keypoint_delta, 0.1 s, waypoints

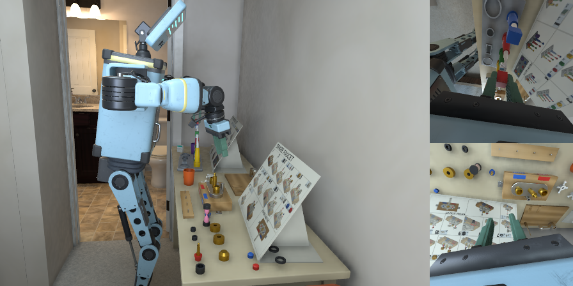R 38 271 1049, 23 97 12, -44 0 90, 33. L -94 266 1732, 3 94 -34, 100 0 7, 20. Base. Camera 1317, 1 22 98, 100 -4 0

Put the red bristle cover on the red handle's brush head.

R500500500499500500499500500 L500501501480500499520500501 B500500500
